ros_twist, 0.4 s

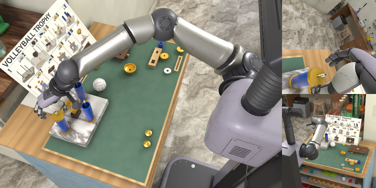R 619 96 173, 3 -3 -100, 82 58 1, 55, tips 12 5 105, 20 73 106, 5 73 105, -8 34 55. Base. Camera 207 372 866, 19 -53 -83, -94 -33 -1

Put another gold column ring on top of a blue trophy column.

twist: {linear: {x: -0.041, y: -0.095, z: 0.087}, angular: {x: 0.06, y: 0.05, z: 0.15}}
gripper: {position: 0.056}
thumb: {thumb_x: 0.000, thumb_y: 0.000, thumb_z: 0.000}
index: {index_x: 0.000, index_y: 0.000, index_z: 0.000}
middle: {middle_x: 0.000, middle_y: 0.000, middle_z: 0.000}
ring: {ring_x: 0.000, ring_y: 0.000, ring_z: 0.000}
cmd_vel: {linear: {x: 0.000, y: 0.000}, angular: {z: 0.000}}
